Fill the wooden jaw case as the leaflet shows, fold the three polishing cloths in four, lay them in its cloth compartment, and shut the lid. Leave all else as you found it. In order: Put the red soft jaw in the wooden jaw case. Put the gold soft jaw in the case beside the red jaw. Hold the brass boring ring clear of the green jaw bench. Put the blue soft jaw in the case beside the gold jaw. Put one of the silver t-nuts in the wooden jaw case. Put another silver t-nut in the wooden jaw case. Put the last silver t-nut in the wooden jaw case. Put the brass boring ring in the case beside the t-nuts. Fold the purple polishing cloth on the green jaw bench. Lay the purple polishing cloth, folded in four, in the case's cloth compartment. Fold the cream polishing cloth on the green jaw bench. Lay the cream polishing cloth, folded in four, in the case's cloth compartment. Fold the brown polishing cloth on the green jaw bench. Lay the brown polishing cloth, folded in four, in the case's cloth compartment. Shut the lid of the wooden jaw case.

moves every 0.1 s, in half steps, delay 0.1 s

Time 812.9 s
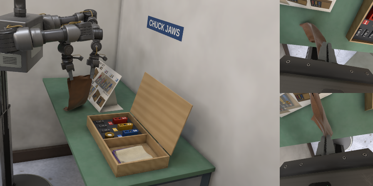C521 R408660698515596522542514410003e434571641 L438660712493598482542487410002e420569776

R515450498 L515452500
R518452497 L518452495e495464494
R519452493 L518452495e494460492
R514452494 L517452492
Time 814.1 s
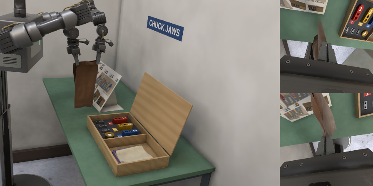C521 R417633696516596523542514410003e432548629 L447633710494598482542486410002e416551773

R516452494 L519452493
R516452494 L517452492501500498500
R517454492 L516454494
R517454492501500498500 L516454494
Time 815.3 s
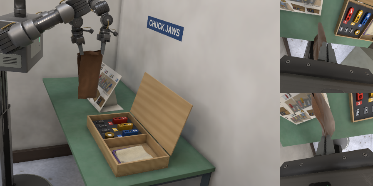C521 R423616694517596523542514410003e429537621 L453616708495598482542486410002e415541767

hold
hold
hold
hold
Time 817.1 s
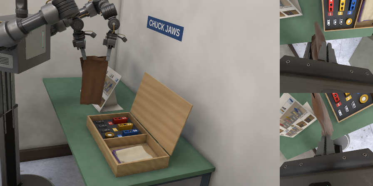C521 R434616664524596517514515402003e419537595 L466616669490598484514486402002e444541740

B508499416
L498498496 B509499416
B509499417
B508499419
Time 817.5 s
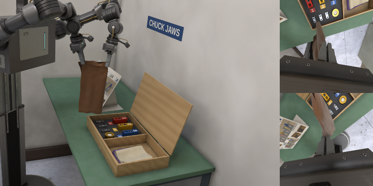C521 R435616639527596511490515402003e405537575 L468616635486598487490486402002e463541710

L499500502500502500500 B507499423
B507499430
B506499436
B506500445
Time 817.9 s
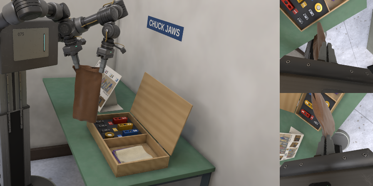C521 R432616617529596506469515406003e388537560 L463616606484598491469486406002e474541679

B504500455
R499498503498500501500 B504500465
R500500504 B502500475
L502498506 B501500487
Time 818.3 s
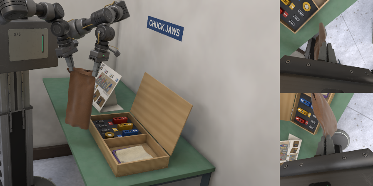C521 R427616604529596502458514410003e376537553 L457616591483598493457486411002e478541659

R501500504 L503498505500498500500 B504500496
B514500500
L503500501 B528500501
B541500501
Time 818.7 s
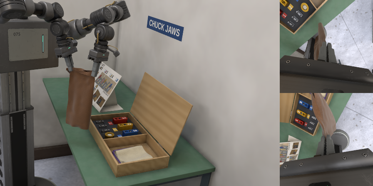C521 R429615601530596500457514411003e378537549 L459615587483598492457486411002e482541652

B551500501
B558500501
B561500501
B561500501
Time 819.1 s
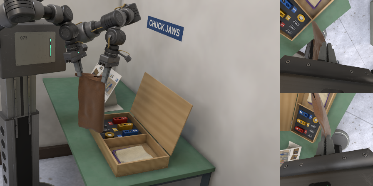C521 R444616585529596501457514411003e389537537 L474616571483598493457486411002e493541640

B557500501
R496498505 B548500501
B537500500
B524500500
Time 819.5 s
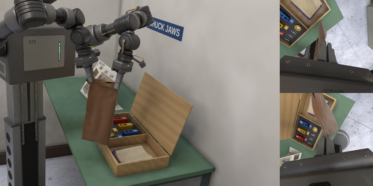C521 R460616569529596501457514411003e405537521 L490617555483598493457486411002e509541624

B511500501
B503500508
B502500520
R496496508 B505500535
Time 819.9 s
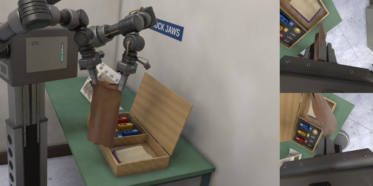C521 R463616569529596502459514410003e412537517 L493616555483598493459486410002e513541622

L506502501 B507500549
R511504498 L512506500 B509501561
L510504501 B510501570
R500500504500498500500 B512501576
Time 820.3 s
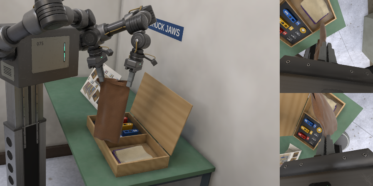C521 R472616579528596506472514405003e425537520 L504616570484598491472486405002e514541636

B512501580
B512501578
B511501576
B510501570
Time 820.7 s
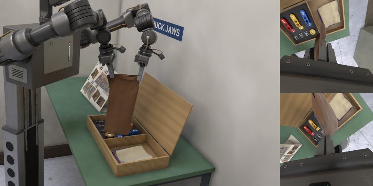C521 R482616601526596513497514401003e454537533 L515616600487598487496486401002e508541670

R502500498 B509501562
B508501550
B506500537
B504500523
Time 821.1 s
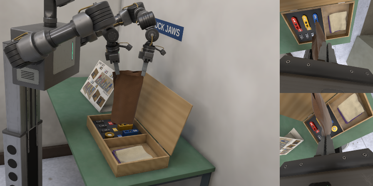C521 R486616614524596516511514402003e466537542 L519616618489598485510486401002e503541684

R496500494 L498498494
R498500492
hold
hold
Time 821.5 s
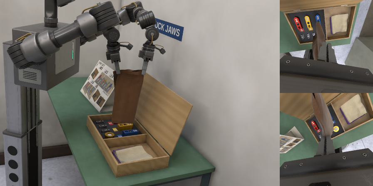C521 R487616616524596517513514402003e470537545 L519616621489598485513486402002e501541688

hold
L500500502
hold
hold
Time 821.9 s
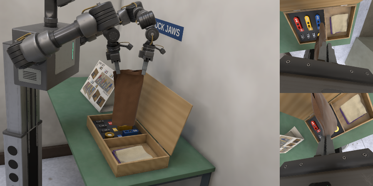C521 R487616616524596517513514402003e470537545 L519616621489598485512486402002e501541688

hold
hold
hold
hold
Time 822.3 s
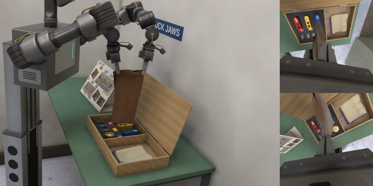C521 R487616616524596517513514402003e470537545 L519616620489598485512486402002e501541688

hold
hold
hold
hold
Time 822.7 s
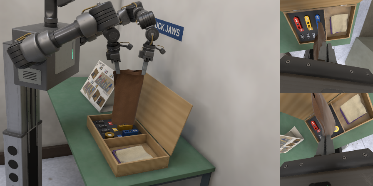C521 R487616616524596517513514402003e470537545 L519616621489598485512486402002e501541688

hold
hold
hold
hold
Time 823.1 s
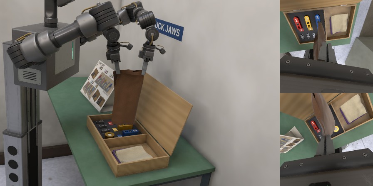C521 R487616616524596517513514402003e470537545 L519616621489598485512486402002e501541688

hold
hold
hold
hold
hold
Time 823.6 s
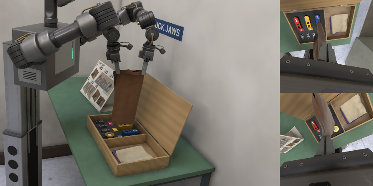C521 R487616616524596517513514402003e470537545 L519616621489598485512486402002e501541688

hold
hold
hold
hold
hold
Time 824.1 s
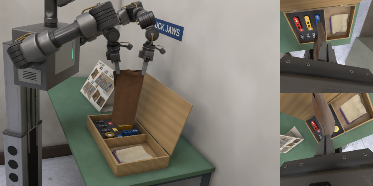C521 R487616616524596517513514402003e470537545 L519616621489598485512486402002e501541688

hold
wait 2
R500500496 L500500496
R502500490500498500500 L502500492500498500500e496492494
R506500482498496498500 L504500486498496498500e496488490
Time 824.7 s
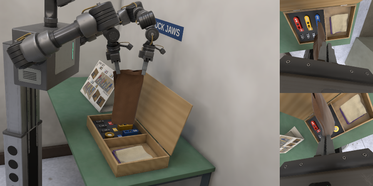C521 R487616616524596517514514402003e470537544 L519616620489598485513486402002e501541687

R507500474498494498500 L508500480498492498500e494486488
R509500468496492498500 L507500472498492496500
R511500464496492498500 L509500468498490496500
R513500462496492498500 L511498464496488496500
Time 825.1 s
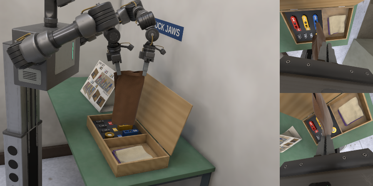C521 R488616611524596516518512402003e470537541 L521616616492598483517485403002e500539685

R513500460496492496500 L513500466496488496500
R513500460496490496500 L511502466496488496500
R513500460496490496500 L511500466496488494500
R511500460496492498500 L511500464496488494500
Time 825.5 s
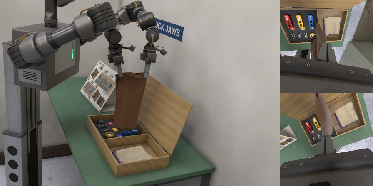C521 R491616604525595515523509403003e470537535 L523617610495598481524482404002e501540681

R511500460496492498500 L511500462496488494500
R511500460496492498500 L511500464496488496500
R513500460496490498500 L513500464496488496500
R513502460496490498500 L513500464496488496500
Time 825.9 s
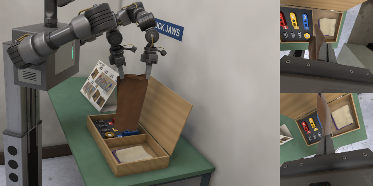C521 R493616596526596515529507404003e469538528 L525616603500598478530479407002e502541677

R513500460496490496500 L513500464496488496500
R513500460498492496500 L511500466496488496500
R513500460498492496500 L511500466498490496500
R513500460496492498500 L511500466498490496500
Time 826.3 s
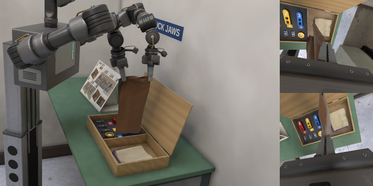C521 R496617589527595514534504406003e468538521 L528617597504597476537476410002e503542672

R513500460496490498500 L511502468498492496500
R513500462496492496500 L511502470496494496500
R513500462496492496500 L511502472498496496500
R513500464496494496500 L513502472498498496500
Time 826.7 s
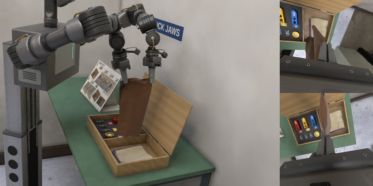C521 R498617581528595514539502408003e466539514 L530617590507597475540474412002e503543667

R513502466496494498500 L513502474
R513504468498498498500e489498476 L511504474498500498500
R513504468498500496500e490498478 L511504474498500498500
R513502468498500496500 L513504472
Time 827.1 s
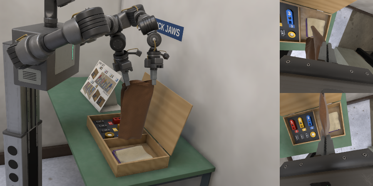C521 R501617575529595512542499409003e464540510 L532618585509596474540473413002e503544662

R513502470 L511502474498500496500
R513504470498500498500 L511502472
R513504468496500496500 L511504472498498496500
R513504470 L513504474
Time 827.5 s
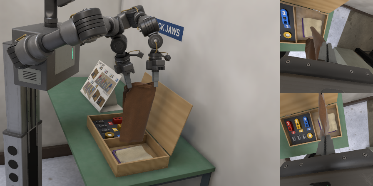C521 R503618569531595511542497409003e463541505 L535618580511596473540471413002e503545657

R515504470 L513502474
R515504470498500498500 L511504476498500498500
R513504470498500496500 L509506476
R511506472498500496500 L510510480498500496500
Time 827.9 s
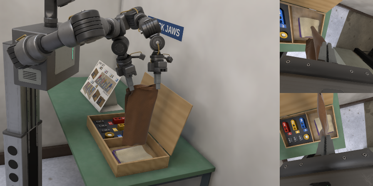C521 R506619563532594510542495409003e461542502 L537619575512595473540470413002e502546651

R509510476498500496500 L508512482
R510514480 L506516488
R508516486498500498500 L504518490500498498500
R506520490498500498500 L504518494498498498500
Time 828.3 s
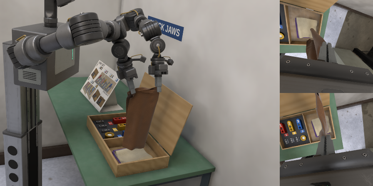C521 R508621558534594509542493409003e461544498 L538622572513595472540469414002e503548648

R504522492498500496500 L504518494
R502522494 L502516496498500498500
R502518494 L502514496
R502512496 L500510496500500498500
